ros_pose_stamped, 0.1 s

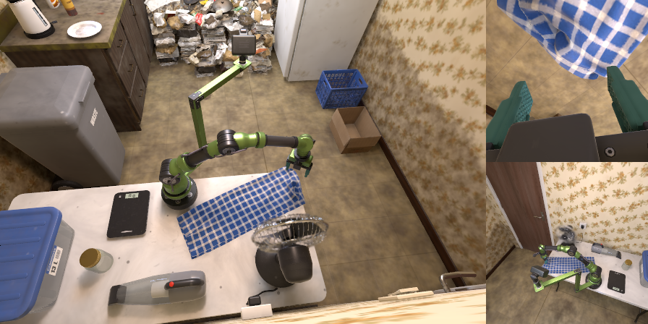R 399 405 872, 5 7 -100, -98 -20 -6, 82. Camera 534 -223 1819, -32 44 -84, 78 62 3
pose: {position: {x: 0.3993, y: 0.4053, z: 0.8723}, orientation: {x: -0.774, y: 0.632, z: 0.004, w: 0.045}}
gripper: {position: 0.0816}

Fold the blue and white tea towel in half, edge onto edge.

pose: {position: {x: 0.4080, y: 0.4044, z: 0.8743}, orientation: {x: -0.688, y: 0.725, z: 0.004, w: 0.028}}
gripper: {position: 0.0856}
